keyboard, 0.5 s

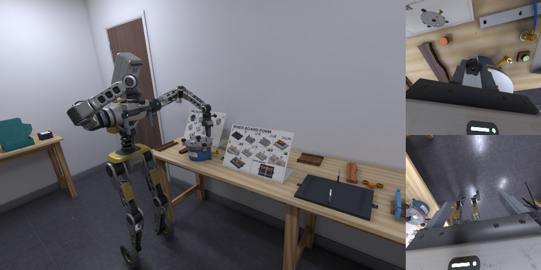R -310 262 924, 0 100 0, -64 0 -77, 110. L -4 552 1596, 0 100 0, 43 0 -90, 33. Base. Camera 699, -3 33 94, 100 9 0

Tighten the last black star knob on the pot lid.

L> r1 e46 x10
